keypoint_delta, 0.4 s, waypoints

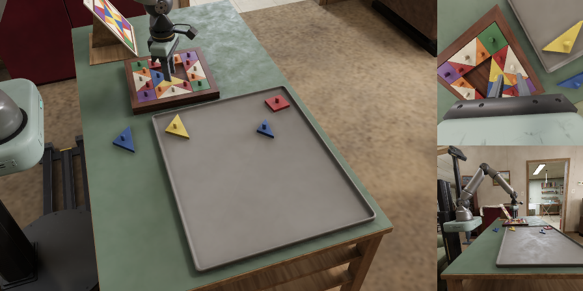R -178 711 1013, 0 100 0, -22 0 -98, 28. Base. Camera 800, -3 71 70, 100 5 0

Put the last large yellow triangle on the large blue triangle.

R518514358517500491482500507
